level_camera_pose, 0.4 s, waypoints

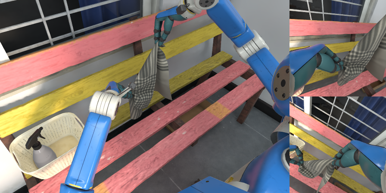R 61 384 663, -21 97 -16, -62 0 78, 0, tips 16 41 125, 22 52 126, 4 49 126. L -52 554 560, 55 71 44, 62 0 -78, 0, tips 14 -39 125, 22 -50 126, 4 -49 124. Base. Camera 866, 1 71 70, 100 -2 0
R515596416479597484438500578000t500500500i500500500m500500500 L487638390555571544562500422000t500500500i500500500m500500500 B500500500

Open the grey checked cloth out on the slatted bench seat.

R515596416479596484438500578000t500513496i499492498m500495498 L488640391559566547562500422012t501511500i499485502m500482502
